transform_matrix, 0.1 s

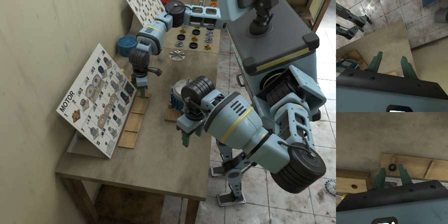R 562 -85 38, 0 0 -100, -8 100 0, 36. L 394 348 230, 0 0 -100, 77 64 0, 52. Base. Camera 521 858 927, -6 -67 -74, -100 8 1
right matrix: -0.996 -0.084 0.000 0.562 -0.084 0.996 -0.003 -0.085 0.001 -0.003 -1.000 0.038; gripper: 0.036
left matrix: -0.640 0.769 0.001 0.394 0.769 0.640 -0.002 0.348 -0.002 -0.001 -1.000 0.230; gripper: 0.052
base: 0.000 0.000 0.000

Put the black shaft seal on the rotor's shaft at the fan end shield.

right matrix: -0.996 -0.085 0.002 0.562 -0.085 0.996 -0.003 -0.085 -0.001 -0.003 -1.000 0.027
left matrix: -0.640 0.769 0.001 0.394 0.769 0.640 -0.002 0.347 -0.002 -0.001 -1.000 0.230
